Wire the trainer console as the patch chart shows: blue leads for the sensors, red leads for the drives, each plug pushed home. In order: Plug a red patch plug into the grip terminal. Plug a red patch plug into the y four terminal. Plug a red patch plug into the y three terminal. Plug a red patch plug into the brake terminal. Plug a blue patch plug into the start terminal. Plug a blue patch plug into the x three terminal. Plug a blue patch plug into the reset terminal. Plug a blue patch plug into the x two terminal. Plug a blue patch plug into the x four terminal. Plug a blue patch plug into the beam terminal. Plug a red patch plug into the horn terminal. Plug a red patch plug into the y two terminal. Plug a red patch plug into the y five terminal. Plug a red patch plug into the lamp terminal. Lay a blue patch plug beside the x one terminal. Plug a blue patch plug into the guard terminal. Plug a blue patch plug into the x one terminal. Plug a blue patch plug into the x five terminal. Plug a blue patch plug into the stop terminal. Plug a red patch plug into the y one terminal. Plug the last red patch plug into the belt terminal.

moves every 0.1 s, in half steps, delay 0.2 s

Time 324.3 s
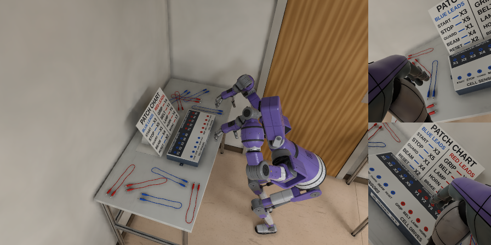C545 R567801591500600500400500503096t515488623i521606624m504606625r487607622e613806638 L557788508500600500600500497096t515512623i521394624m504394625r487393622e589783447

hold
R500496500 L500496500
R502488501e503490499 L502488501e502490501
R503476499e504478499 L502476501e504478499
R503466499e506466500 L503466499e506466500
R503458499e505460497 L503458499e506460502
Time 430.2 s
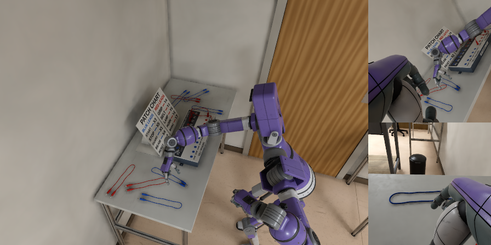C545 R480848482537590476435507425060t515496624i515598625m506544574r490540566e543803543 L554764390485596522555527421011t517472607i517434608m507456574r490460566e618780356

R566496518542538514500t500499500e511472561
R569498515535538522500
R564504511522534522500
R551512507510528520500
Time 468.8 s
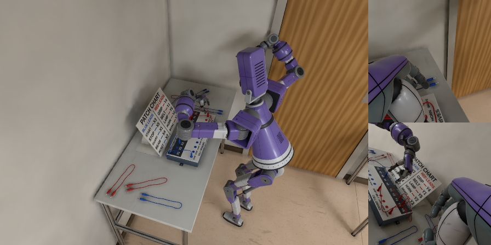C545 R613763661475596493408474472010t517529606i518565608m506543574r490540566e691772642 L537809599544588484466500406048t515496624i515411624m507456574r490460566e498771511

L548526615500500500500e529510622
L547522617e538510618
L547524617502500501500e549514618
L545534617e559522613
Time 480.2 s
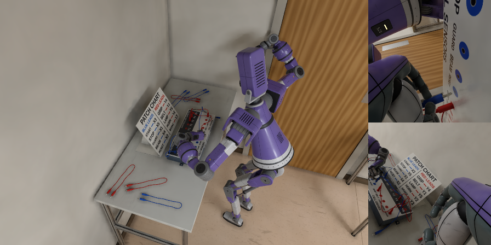C545 R613763661474596493408473472010t517529606i518565608m506543574r490540566e691772642 L523844570515542590401500517001t518466606i519445608m506455563r490457556e524815468

L501510498
L499508497
L499506496
L499504496
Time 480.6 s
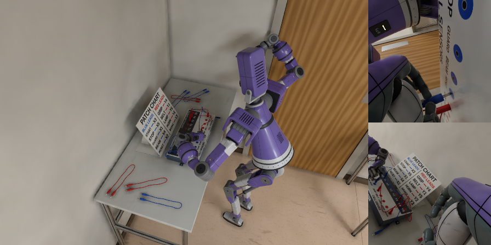C545 R613763661474596493408473472010t517529606i518565608m506543574r490540566e691772642 L523846570515541590401500517001t519466606i519445608m506455564r490457557e524815468

L499504496
hold
L499502497t500496498
Lt500495498i501506497
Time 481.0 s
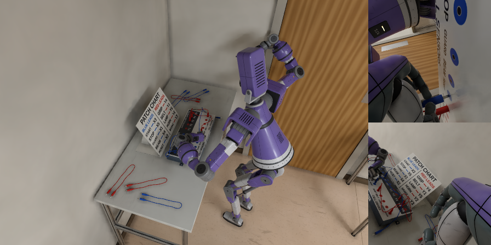C545 R613763661474596493408473472010t517529606i518565608m506543574r490540566e691772642 L523846569515541590401500517001t518466607i519445608m506455564r490457557e525815468

Lt500494497i501507496m500500499r500500499
Lt501493497
hold
L500506500497500501500t502488494i503512492
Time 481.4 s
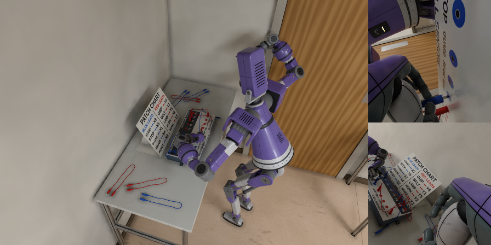C545 R613763661474596493408473472010t517529606i518565608m506543574r490540566e691772642 L523847569515542590401500517001t518466606i519444608m506455564r490457557e525815468

L498512499496500501500t502484491i504516489
L498518499491500501500
L498522499484500503500t502483491i504517489
L498524499482500502500
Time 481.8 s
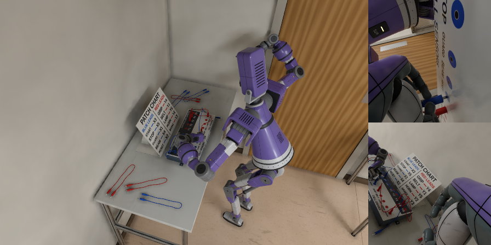C545 R613763661474596493408473472010t517529606i518565608m506543574r490540566e691772642 L523848569515543589401500517001t518465606i519444608m506455563r490457556e524815468

L498526499487500502500
L498522499e496498505
hold
hold
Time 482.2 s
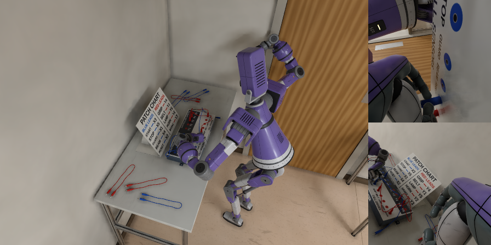C545 R614763661474596493408473472010t517529606i518565608m506543574r490540566e691772642 L523851569515551585401500517000t515465606i518444609m506455563r490457556e523815470

hold
hold
L496506499t504487493i503514492
L497498497t501495498i501505498
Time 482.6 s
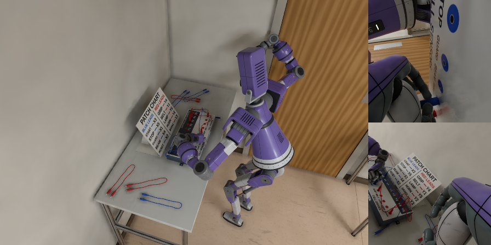C545 R614763661474596493408473472010t517529606i518565608m506543574r490540566e691772642 L523851568514552584401500517000t514465606i518444609m506455563r490457556e523815470

L495488490t500501500i500499500
L495478484t500502500
L496460482t500503500i500498499
L498446482t500504500i499495499m500500502r500501501
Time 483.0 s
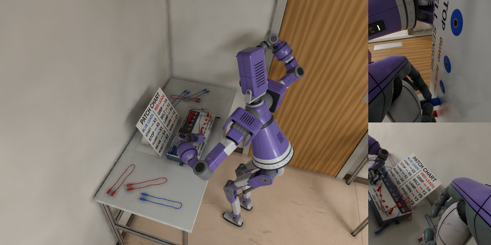C545 R613763661474596492408473472010t517529606i518565608m506543574r490540566e691772642 L522850567514552584401500517001t514465606i518442610m506455563r490457556e523814469

L499428489t501507501i499492499m500501506r500501505
L503420499498500499500t502504500r500503507
L507418522480490489500t503502500m500500506r500502507
L514422545461478478500m500500506r500501505
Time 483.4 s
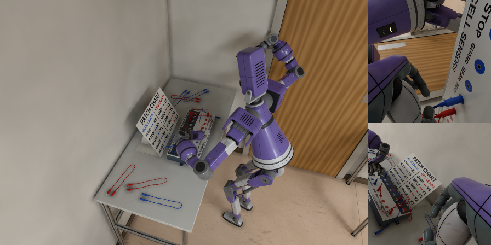C545 R613763661474596493408473472010t517529606i518565608m506543574r490540566e691772642 L522838564514552584401500517010t515471607i518437608m506456567r490458559e522808465

L518430565448468472500
L523440575444466473500e445500587
L527458583441462474500r500500501e445498602
L533474589441460476500e449496614
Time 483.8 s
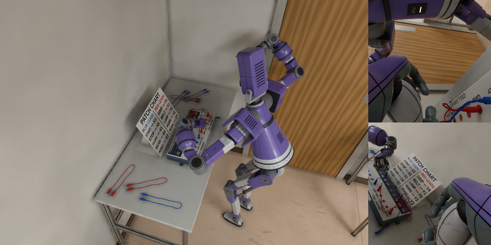C545 R613763661475596493408473472010t517529606i518565608m506543574r490540566e691772642 L525824573511572569401516498011t517472606i517434608m506456573r490460565e516806472

L539486596443458481500e457492621
L546488602444456485500
L555492605446452490500m500500501
L567484614440446497500
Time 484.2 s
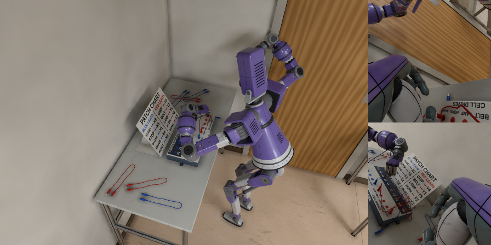C545 R613763661475596493408474472010t517529606i518565608m506543574r490540566e691772642 L531821591510591540410525465011t517471606i517434608m506456574r490460566e505805495

L509498505499500502500
L503502486490512516500
L503506491487516521500
hold
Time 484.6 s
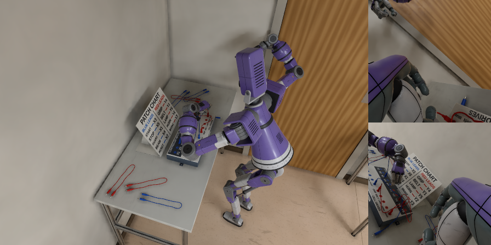C545 R613763661475596493408474472010t517529606i518565608m506543574r490540566e690772642 L536822601518589541424540448011t517472606i517434608m506456574r490460566e506811501

L502498501
hold
hold
hold
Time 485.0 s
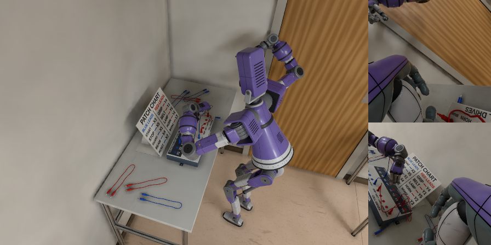C545 R613763661475596493408474472010t517529606i518565608m506543574r490540566e691772642 L535823600516589542420536453011t517472606i517434608m506456574r490460566e506811502

hold
hold
hold
hold
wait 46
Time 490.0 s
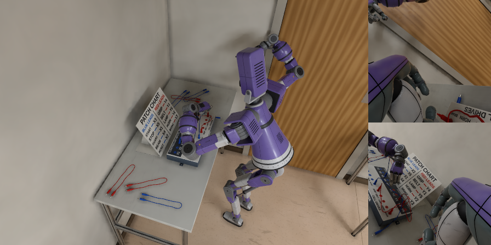C545 R613763661475596493408474472010t517529606i518565608m506543574r490540566e691772642 L535823600516590541419536453011t517472606i517434608m506456574r490460566e506810502

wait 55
L508490509492500506500i500501500
L509486516499500502500
L512482521507500498500
L509480522512498496500
L509480522516498495500
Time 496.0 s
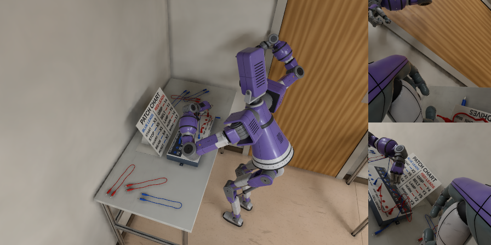C545 R613763661475596493408473472010t517529606i518565608m506543574r490540566e691772642 L536822602518587546420541455011t517472606i517435608m506456574r490460566e507812502

L510478520521500494500
L511474518526502492500
L507470517529500489500
L503466516532500487500
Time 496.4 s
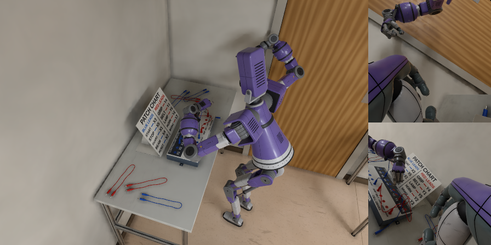C545 R613763661474596493408473472010t517529606i518565608m506543574r490540566e691772642 L539817607523576561423553463011t517472606i517435608m506456574r490460566e509817502

L502466511534500486500e523534501
L503464510536500487500
L503464505537500485500
L502462501537500485500
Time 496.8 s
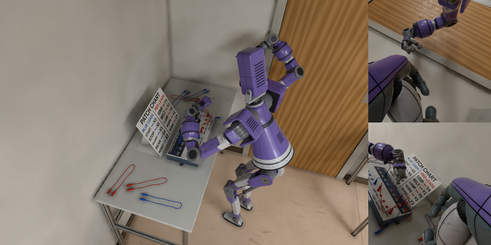C545 R613763661475596493408473472010t517529606i518565608m506543574r490540566e691772642 L540810610530557577429567478011t517472606i517435608m506456574r490460566e514824503

L499464497537500485500
L498464493537500485500
L497464490537500485500
L496468488534500486500
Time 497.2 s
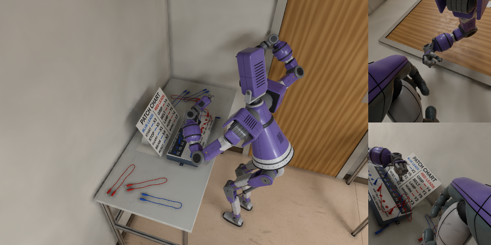C545 R613763661474596493408473472010t517529606i518565608m506543574r490540566e691772643 L540801611535531588437578497011t517472606i517435608m506456574r490460566e522833505

L494470485532500487500
L494468481530500487500e533524515
L494464481527500488500e527518513
L494466481524500491500e522514516
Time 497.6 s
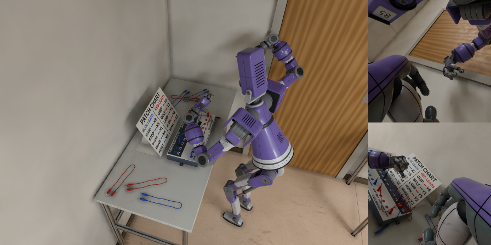C545 R613763661474596493408473472010t517529606i518565608m506543574r490540566e691772643 L539793608537506593445582517011t517472606i517435608m506456574r490460566e531841509

L493470483520500492500e518510515
L495482490512500496500
hold
hold
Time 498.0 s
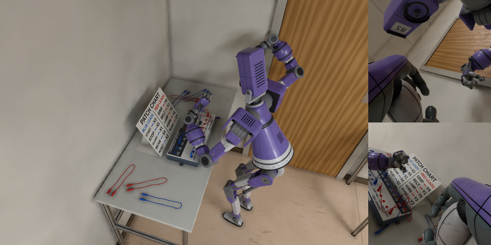C545 R613763661474596493408473472010t517529606i518565608m506543574r490540566e691772642 L538786604536489593450582529011t517472606i517435608m506456574r490460566e536844512

hold
L505498510490500503500
L510498520481500506500
L514500528473500510500
L515508530470500513500
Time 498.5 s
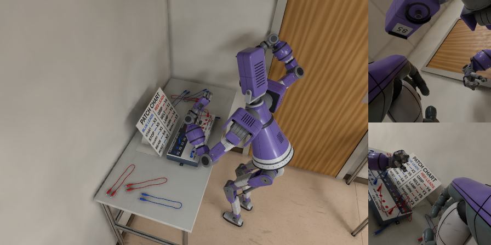C545 R613763661474596493408473472010t517529606i518565608m506543574r490540566e691772642 L538786605536490593450582528011t517472606i517435608m506456574r490460566e535843512

L516516533466500514500
L516522533463500515500
L517528531461500516500e441446493
L516536529461500516500e445444494
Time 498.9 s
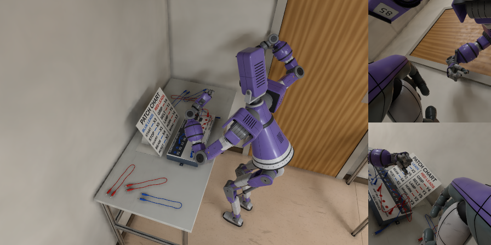C545 R613763661474596493408473472010t517529606i518565608m506543574r490540566e691772642 L541788611537512592443581512011t517472606i517435608m506456574r490460566e526837511

L513542525461500516500e449442500
L511546525458500518500
L510552520456500519500
L511556516454500518500
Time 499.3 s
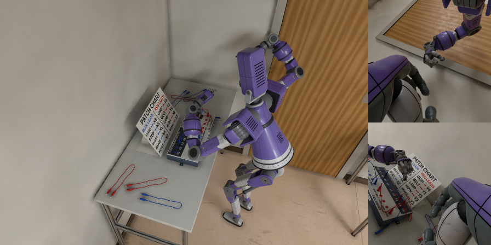C545 R613763661474596493408473472010t517529606i518565608m506543574r490540566e691772642 L544796617534541585434575490011t517472606i517435608m506456574r490460566e515826511

L508558509454500518500
L505558504454500518500
L501562498453500520500
L501556496454500518500
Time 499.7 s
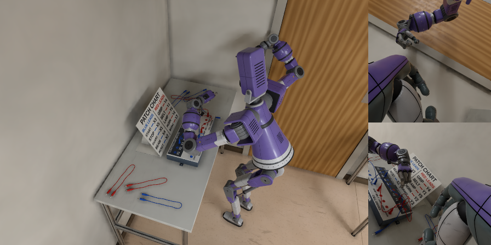C545 R613763661475596493408473472010t517529606i518565608m506543574r490540566e691772642 L546808620527569567426559469011t517472606i517435608m506456574r490460566e508815514

L504510506460502512500
L511464523467506504500e486438573
L530454555462512500500e501430616
L547482579451512496500e526436648
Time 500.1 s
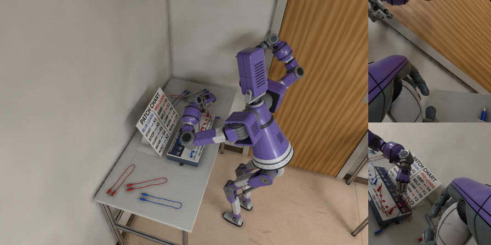C545 R613763661475596493408473472010t517529606i518565608m506543574r490540566e691772642 L546819619518589542420538454011t517472606i517435608m506456574r490460566e504806521

L548530575448496497500e536460624
L536570555452474499500e532486574
L518588527465452503500
L510590514477438507500
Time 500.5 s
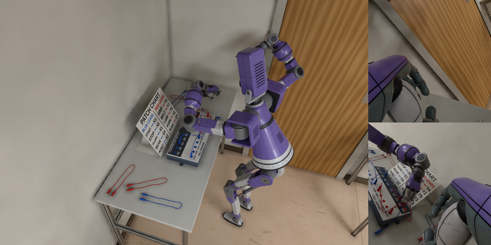C545 R613763662475596493408474472010t517529606i518565608m506543574r490540566e691772643 L554816631521597511418524448011t517472606i517435608m506456574r490460566e507794546

L504590506484434509500
L505590504488434511500
L505582504491448508500
L504572501494462504500
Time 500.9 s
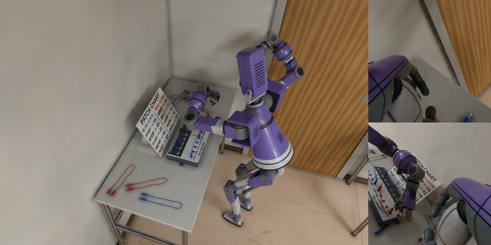C545 R613763661474596493408473472010t517529606i518565608m506543574r490540566e691772642 L556834634516599497444507417011t517472606i517435608m506456574r490460566e509796548

L501556498497480501500
L499538497
L499518497
hold
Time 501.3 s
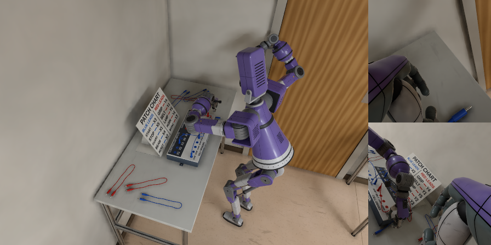C545 R613763661474596493408473472010t517529606i518565608m506543574r490540566e691772642 L557849635513599496469500405011t517472606i517435608m506456574r490460566e510800547

hold
L500500500
hold
hold
hold
L498500499
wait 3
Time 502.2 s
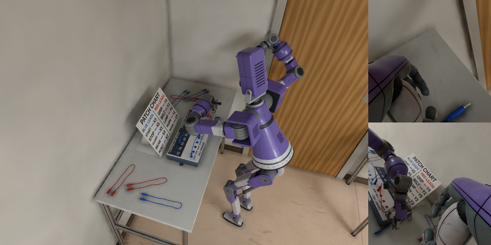C545 R613763661474596493408473472010t517529606i518565608m506543574r490540566e691772642 L557851634513599496469500405011t517472606i517435608m506456574r490460566e510802546

L513508492501496503500e498498499
L526520486502490507500
L526536486503488510500
L518550491503486510500
